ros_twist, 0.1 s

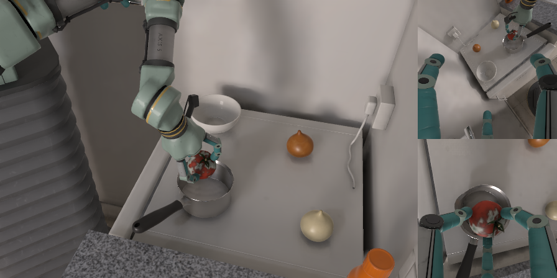R 401 -342 76, 40 8 -92, 19 -98 0, 55, tips 0 -36 146, 29 17 146, -32 19 147. L 397 3 352, 39 -66 -65, -86 -51 1, 142, tips 0 82 147, 71 -41 147, -71 -41 147. Camera 103 -917 739, 36 64 -68, 87 -49 -1

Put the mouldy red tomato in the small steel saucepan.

right_twist: {linear: {x: 0.037, y: 0.009, z: -0.104}, angular: {x: -0.16, y: 0.65, z: -0.01}}
right_gripper: {position: 0.040}
right_thumb: {thumb_x: 0.000, thumb_y: 0.000, thumb_z: 0.000}
right_index: {index_x: 0.000, index_y: 0.000, index_z: 0.000}
right_middle: {middle_x: 0.000, middle_y: 0.000, middle_z: 0.000}
left_twist: {linear: {x: 0.000, y: 0.000, z: 0.000}, angular: {x: 0.00, y: 0.00, z: 0.00}}
left_gripper: {position: 0.142}
left_thumb: {thumb_x: 0.000, thumb_y: 0.000, thumb_z: 0.000}
left_index: {index_x: 0.000, index_y: 0.000, index_z: 0.000}
left_middle: {middle_x: 0.000, middle_y: 0.000, middle_z: 0.000}
